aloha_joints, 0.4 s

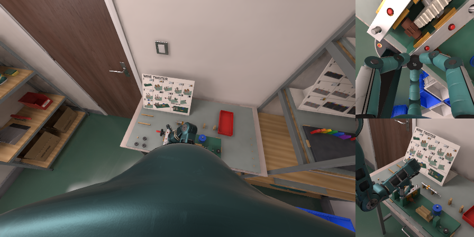R joints 8 -3 107 42 -110 88, 347 33 123, 0 0 -100, 12 -99 0, 21, tips 0 -18 151, 16 9 151, -18 10 152. Torso joints 834. Base. Camera 97 6 912, 50 3 -87, 7 -100 0
[0.138, -0.059, 1.872, 0.726, -1.922, 1.529, 0.14, 0.000, -0.018, 0.151, 0.016, 0.009, 0.151, -0.018, 0.010, 0.152, 0.834, 0.000, 0.000, 0.000]

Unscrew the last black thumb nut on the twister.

[0.137, -0.042, 1.856, 0.723, -1.973, 1.479, 0.17, 0.000, -0.021, 0.151, 0.018, 0.011, 0.151, -0.019, 0.011, 0.152, 0.834, 0.000, 0.000, -0.001]
